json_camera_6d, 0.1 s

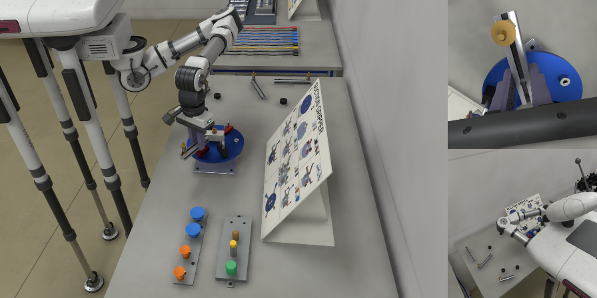R -79 -16 1121, 6 77 63, -79 -36 50, 20. Base. Camera 820, -5 -77 -63
{"arm": {"position": [-0.079, -0.016, 1.121], "rotation": [-0.612, 0.528, -0.589, -0.789, -0.355, 0.501], "gripper": 0.020}, "base": [0.000, 0.000, 0.000]}

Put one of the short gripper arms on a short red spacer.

{"arm": {"position": [-0.079, -0.014, 1.122], "rotation": [-0.612, 0.528, -0.589, -0.789, -0.355, 0.501], "gripper": 0.000}, "base": [0.000, 0.000, 0.000]}
